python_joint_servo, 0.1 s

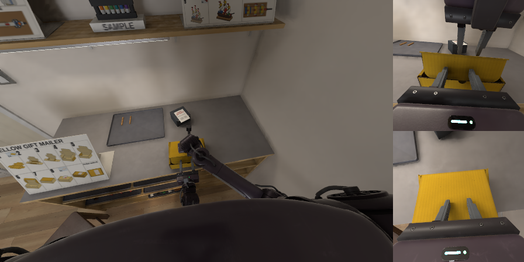R joints 9 10 -45 96 14 -79 -147, 478 -24 937, 38 0 -93, -1 -100 0, 40. L joints -3 5 -69 67 68 2 -154, 420 2 898, 98 -1 -17, -1 -100 0, 51. Torso joints 905. Base. Head -9 54. Camera 125 -11 1606, 57 -9 -81, -15 -99 0
right.servo_j([0.160, 0.176, -0.789, 1.674, 0.247, -1.384, -2.574])
right.gripper.move(0.040)
left.servo_j([-0.059, 0.079, -1.212, 1.165, 1.181, 0.039, -2.688])
left.gripper.move(0.051)
torso.move(0.905)
base.move(0.000, 0.000, 0.000)
head.move(-0.150, 0.950)

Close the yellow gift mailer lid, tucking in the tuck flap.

right.servo_j([0.155, 0.176, -0.790, 1.668, 0.245, -1.381, -2.573])
left.servo_j([-0.078, 0.088, -1.222, 1.187, 1.199, 0.048, -2.697])
